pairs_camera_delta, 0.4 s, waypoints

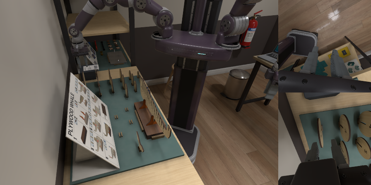R -363 -179 1123, 2 81 59, 95 -20 25, 32. L 590 6 788, 0 81 59, -40 54 -74, 32. Base. Camera 708, -1 -80 -59

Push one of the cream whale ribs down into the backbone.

R: position x=-20 y=+11 z=+22 rotation rx=+0.4 ry=+2.2 rz=+2.6 | L: position x=+0 y=+0 z=+0 | base forward=+0 left=+0 turn_left=+0.0
